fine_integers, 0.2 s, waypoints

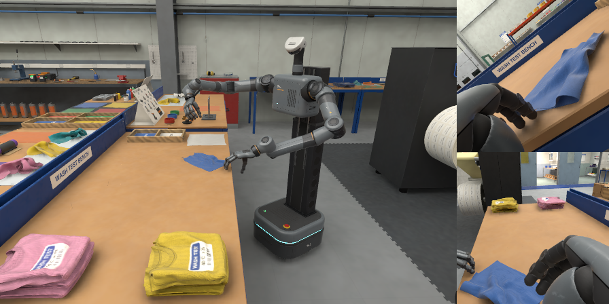R 638 -236 214, -25 57 -78, 86 50 9, 36, tips 17 21 123, 26 73 125, 6 73 125, -15 73 121. L 620 141 -2, 33 -19 -92, -83 40 -38, 82, tips 17 2 124, 28 -97 125, 6 -97 125, -17 -96 121. Base. Camera 1422 1278 606, -52 -78 -35, -83 55 1
63762,-23635,21420,-12460,-22329,-5379,3581,1662,2061,12350,2589,7289,12470,560,7294,12480,-1494,7330,12107,62005,14084,-157,-15436,24764,-5124,8223,1684,179,12417,2817,-9710,12528,560,-9677,12464,-1696,-9571,12145,0,0,0

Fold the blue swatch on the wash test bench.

63773,-23656,21411,-12462,-22327,-5379,3609,1671,2052,12351,2552,7299,12467,560,7302,12476,-1459,7340,12102,61981,14155,-273,-15449,24774,-5104,8267,1694,295,12411,2824,-9628,12508,560,-9657,12464,-1688,-9683,12141,0,1,-4
